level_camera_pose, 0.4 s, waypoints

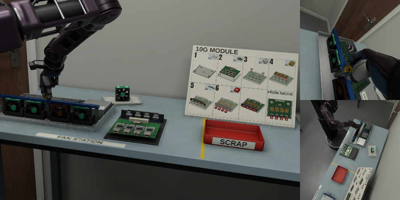R -347 351 1064, 1 100 0, -54 1 84, 18, tips 12 24 104, 21 53 104, 6 56 105, -8 34 49, -18 34 44. Base. Camera 447, 2 31 95, 100 -5 0
R413588516501600500446501584018t500500500i500500500m500500500r500500500l500500500 B500500500

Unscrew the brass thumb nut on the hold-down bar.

R413588516500600500427500568003t503530486i497488496m499484493r500501499l500501499
